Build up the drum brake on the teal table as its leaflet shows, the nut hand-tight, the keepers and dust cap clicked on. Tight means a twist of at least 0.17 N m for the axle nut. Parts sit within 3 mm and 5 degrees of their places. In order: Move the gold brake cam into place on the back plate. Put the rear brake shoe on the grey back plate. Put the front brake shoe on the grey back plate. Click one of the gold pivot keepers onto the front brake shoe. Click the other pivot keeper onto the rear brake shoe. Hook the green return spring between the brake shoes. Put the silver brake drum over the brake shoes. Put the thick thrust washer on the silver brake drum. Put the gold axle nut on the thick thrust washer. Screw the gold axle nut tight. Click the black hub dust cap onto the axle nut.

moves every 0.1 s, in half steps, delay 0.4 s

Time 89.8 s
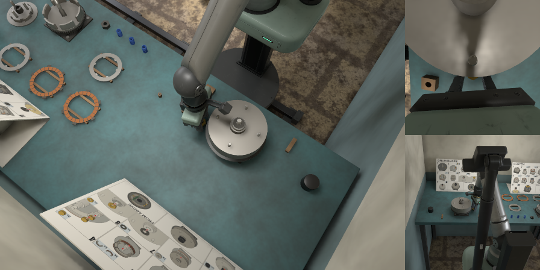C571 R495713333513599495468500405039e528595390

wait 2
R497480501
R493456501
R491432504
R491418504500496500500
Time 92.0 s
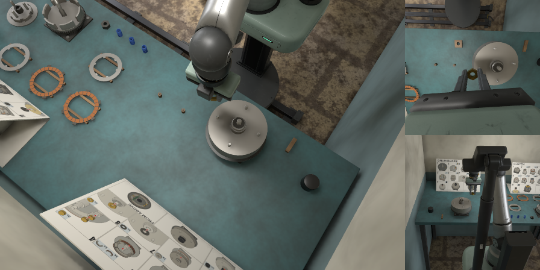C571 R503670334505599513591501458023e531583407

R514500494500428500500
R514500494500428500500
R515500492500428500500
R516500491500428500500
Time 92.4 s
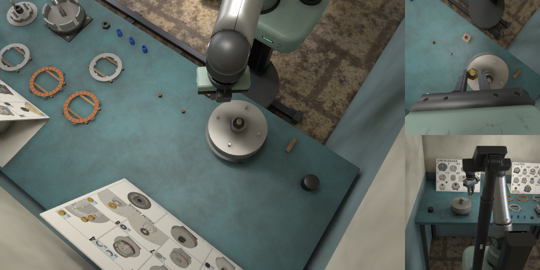C571 R506670333498599514599500512023e532583407

R516500491500428500500
R515500492500428500500
R518500492500428500500e508496511
R519500490500428500500e508496511
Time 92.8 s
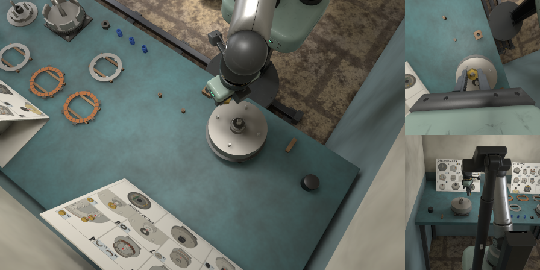C571 R509670332492599511582500557023e532582409

R519504490500428500500
R517508489500428500500
R522510489500428500500
R524514490500428500500
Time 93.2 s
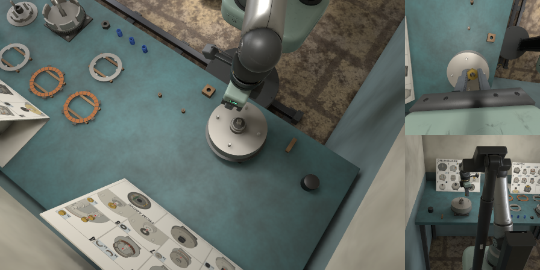C571 R514670330487599504532500595023e533581411

R523520492500428500500
R521524491498432499500
R517520493498448499500
R512514495500464500500
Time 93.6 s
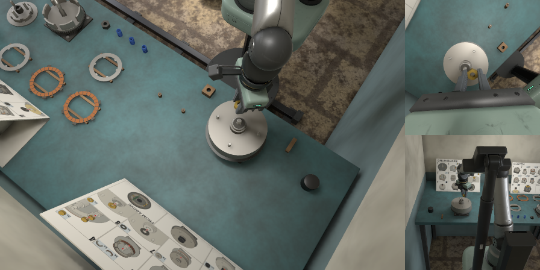C571 R518672327486599497477500597023e533580413

R508508498500478500500
R504504497500490500500
hold
R500500500
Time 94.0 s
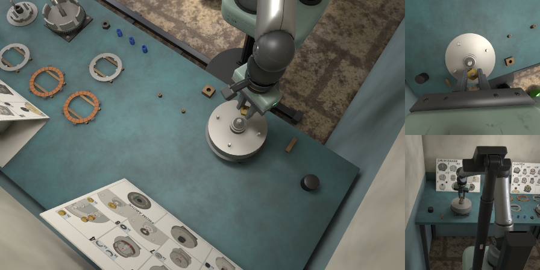C571 R522677326489599491436500577023e531580413

hold
hold
hold
hold
hold
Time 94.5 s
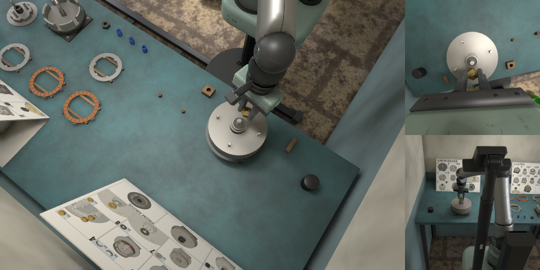C571 R523678325490599490431500572023e531580413

R490502490
R481504481501500498500
R479508480
R483512484
R491516491
R497518496
R502516501
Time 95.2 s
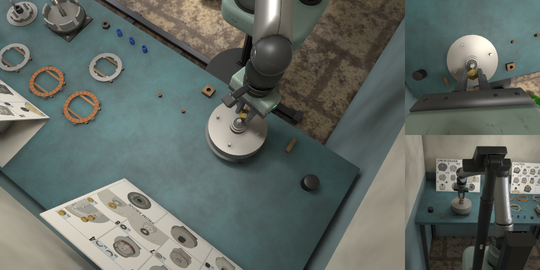C571 R522678324490599490431500572023e530582411

R500512500500502500500
R500506500502518501500
R500504500502540501500
R500504500500564500500
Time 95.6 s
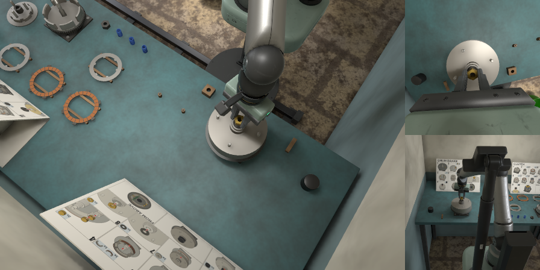C571 R519681321491599491431500572023e528583408

R500504500500580500500
R500504500500584500500
R500504500500586500500
R500504500500588500500
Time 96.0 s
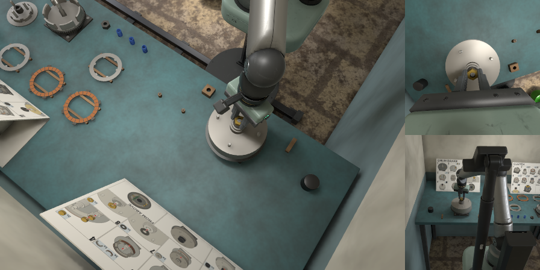C571 R519682321489599492438500579023e529584406

R500504500500586500500
R500504500500586500500e518512478
R501504498500586500500
R501504498500586500500
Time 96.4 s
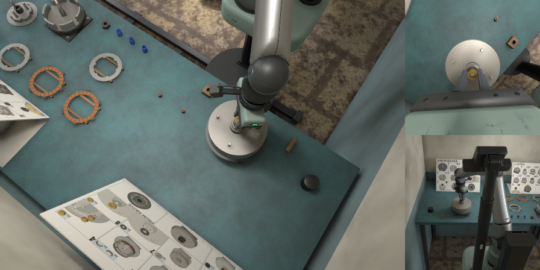C571 R519683322486599500501500600023e532585403

R501504498500588500500
R501504498500588500500
R501504498500586500500
R502504496500586500500
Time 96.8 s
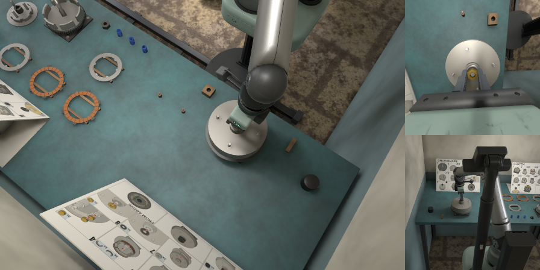C571 R519683322489599509562500578023e536587399

R502504496500586500500
R502504496500588500500
R500504496500586500500
R500504496500586500500
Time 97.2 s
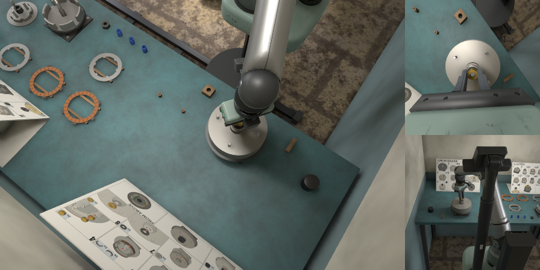C571 R519683322496599513595500531023e537589396

R500504496500588500500
R500504496500588500500
R500504496500586500500
R500504496500586500500e519496503
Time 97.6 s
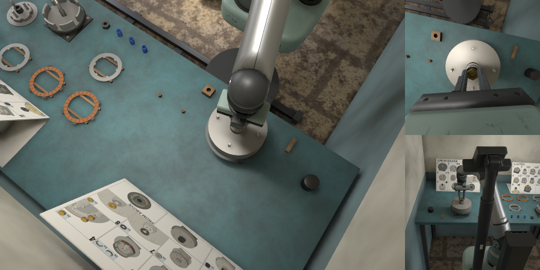C571 R520683322506599513591500459023e538590395

R497504496502588501500
R497504496502588501500
R497504496500586500500
R497504496500586500500
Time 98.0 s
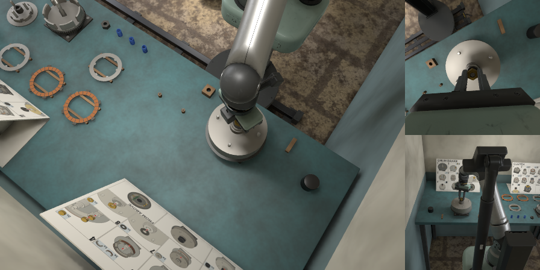C571 R520683322512599507547500412023e540589396

R497504496502588501500
R497504496502588501500
R496504498502584501500
R496504498502574501500
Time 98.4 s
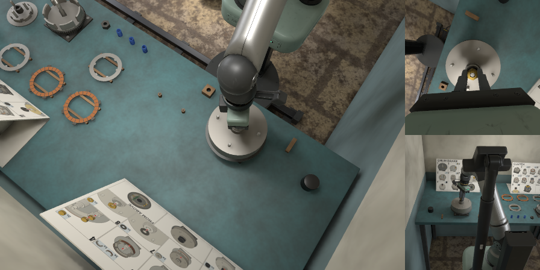C571 R520683321514599498483500402023e544587398

R496504498502558501500
R498504499500534500500
hold
hold
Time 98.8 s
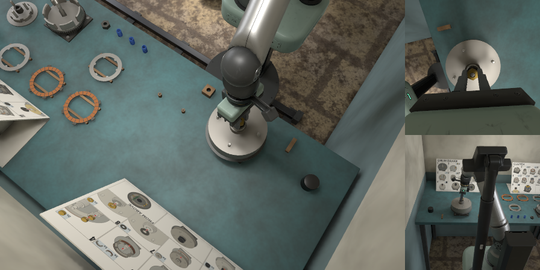C571 R520683321510599490426500432023e549586401

R498504499500500500511
hold
hold
hold
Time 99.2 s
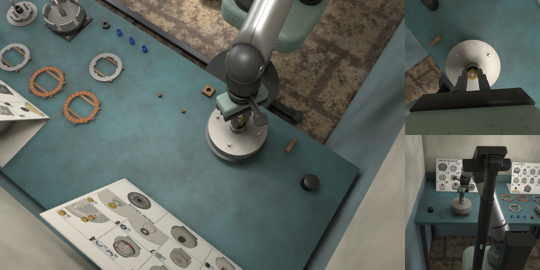C571 R520683321506599488411500455023e551586402

R500500500500498500500
R502500501502480501500
R502500501502458501500
R500500500502436501500
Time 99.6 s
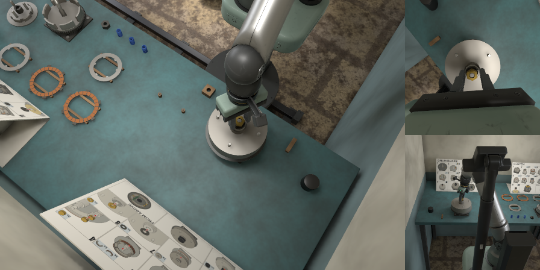C571 R520683321506599488411500455034e551586401

R499500502502418501500
R501500503502412501500
R502500501500412500500
R502500501499412502500e488506489
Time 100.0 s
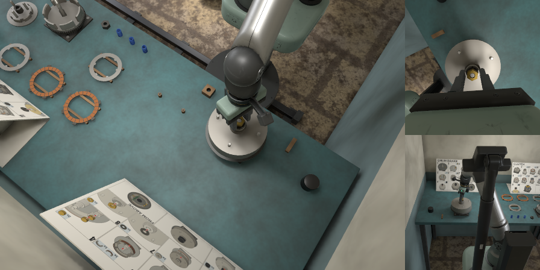C571 R520683321508599490423500436034e550586401

R499500502499410502500
R499500502501410503500
R499500502501412503500
R500500500499412502500
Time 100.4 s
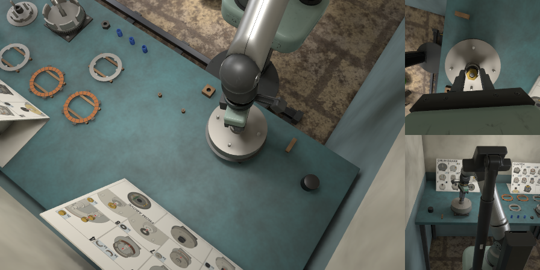C571 R520683321511599498480500402034e545587399

R499500502497412501500
R499500502497412501500
R499498502499412502500
R498500499499410502500
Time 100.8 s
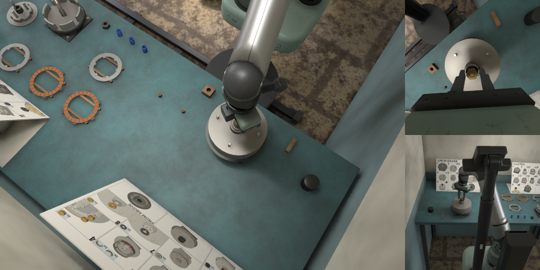C571 R520683321508600505547500412034e542588397

R498500499497410501500
R497500501498412499500
R500500500498412499500
R501500498496412498500
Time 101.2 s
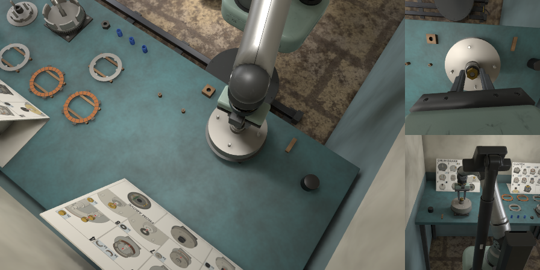C571 R520683322504600507589500454034e539588397

R500498500496412498500e494494511
R498500499498412499500
R500500500498410499500
R500500500498412499500
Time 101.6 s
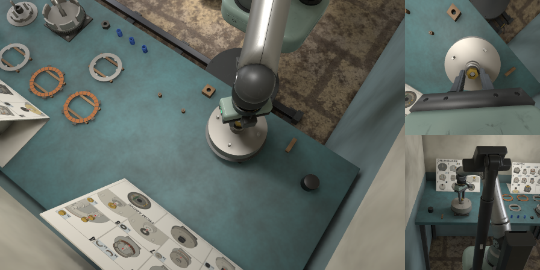C571 R520683322499600506596499529034e536587399

R500500500499412497500
R501500498499410497500
R498500499499410497500
R500500500499412497500
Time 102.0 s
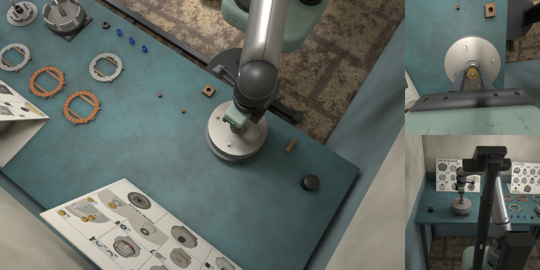C571 R519683322497600503555499583034e534586401

R500500500500412496500
R500500500502412496500
R500500500501414498500
R500500500501424498500
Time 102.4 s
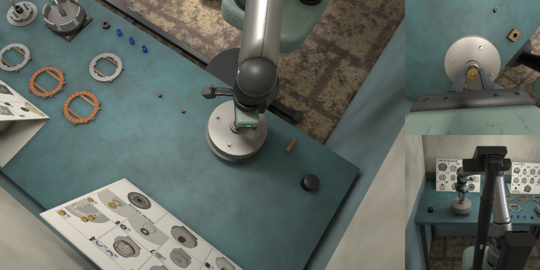C571 R519683321497600500498500600034e530586402

R500500500501440498466
R500500500501468498500
R500500500500490500500
hold
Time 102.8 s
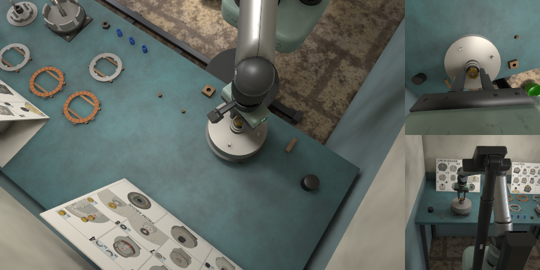C571 R519683321500600500430500572034e525586403

R500500500498504499500
R500500500500526500500
R500500500500554500500
R500500500500582500500
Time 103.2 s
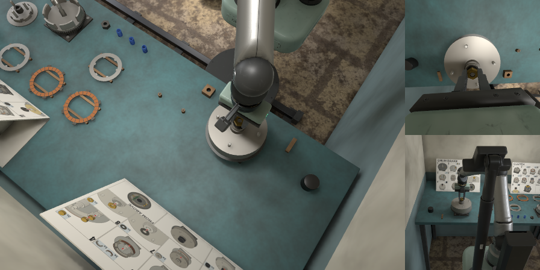C571 R519683321500600501417500555023e522587403

R501500498500602500500
R501500498500610500500e530496495
R501500498502610501500
R501500498502610501500
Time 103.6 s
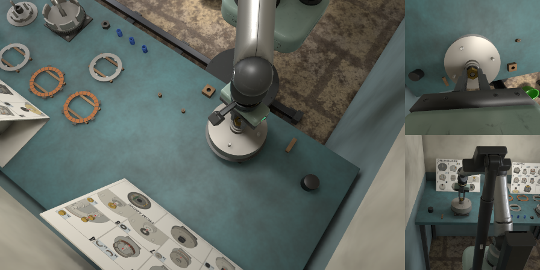C571 R519683321500600500436500577023e524586403

R501500498500610500500
R501500498500612500500
R501500498502612501500
R502500496502610501500
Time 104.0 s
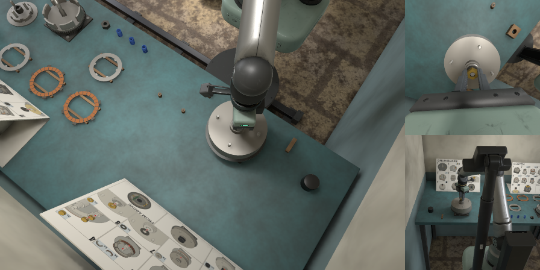C571 R519683322500600500504500600023e529586402

R502500496500610500500
R502500496500610500500
R499500497500612500500
R499500497499612502500
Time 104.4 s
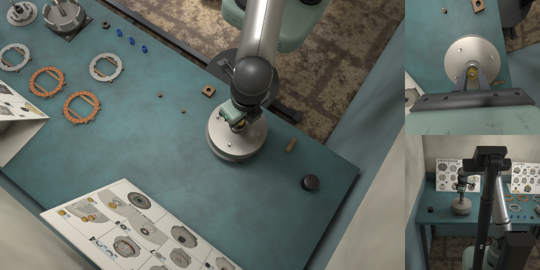C571 R519683322500600501585499553023e534585402

R499500497501610503500
R499500497502610501500e530506491
R499500497500612500500
R499500497501612503500
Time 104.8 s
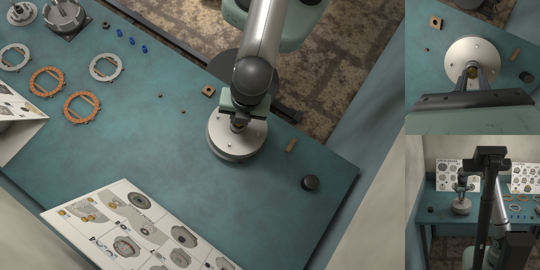C571 R520683322501600500596500471023e538586401

R499500497502610501500
R499500497500612500500
R498500499502612501500
R498500499502610501500
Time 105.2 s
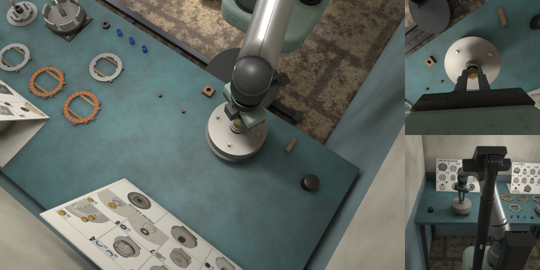C571 R520683322501600500541500409023e544586400

R498500499502608501500
R498500499502594501500
R498500499502574501500
R498500499502542501500
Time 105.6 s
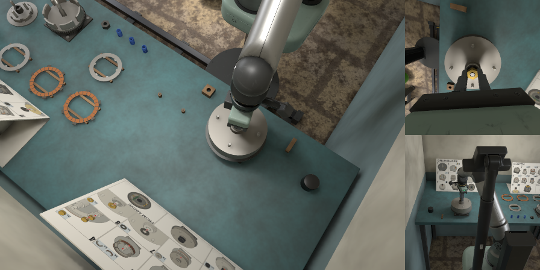C571 R520683321501600500467500406023e549587398

R500500500500514500500
hold
hold
R500500500500500500511
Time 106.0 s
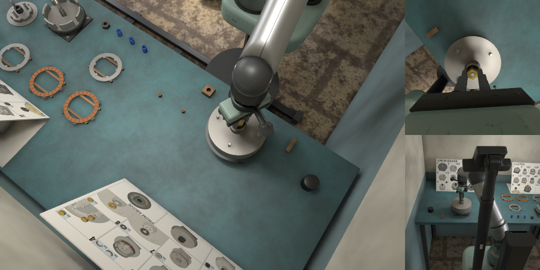C571 R520683321501600500412501453023e554589397

hold
R500500500
hold
R500500500500484500500
